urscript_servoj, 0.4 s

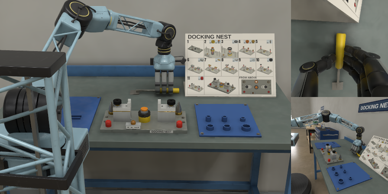R joints -7 70 -59 66 57 72 126, 859 -294 18, 0 -1 -100, -100 -10 0, 18, tips 0 -21 174, 30 20 178, 0 20 178, -30 20 178. Torso joints 479. Base. Camera -911 -462 750, 91 13 -40, 14 -99 -1
servoj([-0.1170, 1.2152, -1.0252, 1.1589, 0.9975, 1.2531, 2.1954])
rq_move(225)
set_thumb([0.000, -0.021, 0.174])
set_index([0.030, 0.020, 0.178])
set_middle([0.000, 0.020, 0.178])
set_ring([-0.030, 0.020, 0.178])
set_torso([0.479])
set_base([0.000, 0.000, 0.0000])

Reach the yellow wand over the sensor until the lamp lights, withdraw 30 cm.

servoj([-0.1305, 1.1846, -1.0514, 1.1752, 0.9939, 1.2825, 2.1481])
rq_move(250)
set_thumb([0.000, 0.005, 0.162])
set_index([0.030, 0.005, 0.172])
set_middle([0.000, 0.004, 0.172])
set_ring([-0.030, 0.004, 0.172])
set_base([0.000, 0.000, -0.0001])
